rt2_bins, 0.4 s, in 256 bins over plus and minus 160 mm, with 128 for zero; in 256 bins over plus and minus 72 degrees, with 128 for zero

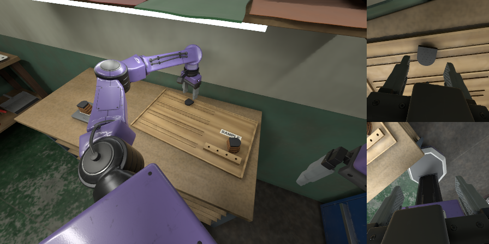R 326 -66 328, 0 0 -100, 0 -100 0, 94. L 524 507 80, 0 0 -100, 6 -100 0, 62. Base. Head 50 51. Camera 99 59 597, 41 48 -78, 77 -64 0

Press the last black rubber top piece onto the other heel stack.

0 128 128 128 128 128 128 0 128 129 116 128 128 129 103 128 128 128 128 128
